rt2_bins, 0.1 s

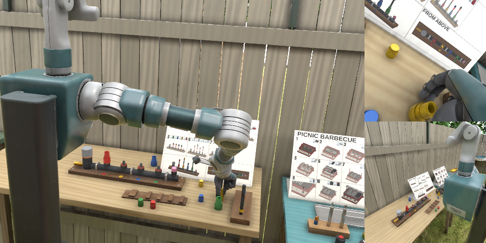R 460 -457 23, 0 1 -100, 99 -13 0, 43, tips 15 18 124, 24 76 125, 6 75 125, -10 40 66, -21 39 60. Base. Camera -869 -568 745, 93 20 -30, 22 -97 5

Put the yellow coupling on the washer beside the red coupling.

0 128 128 128 128 128 128 155 128 132 128 128 125 128 128 124 128 128 128 128 128 128 128 128 128 128
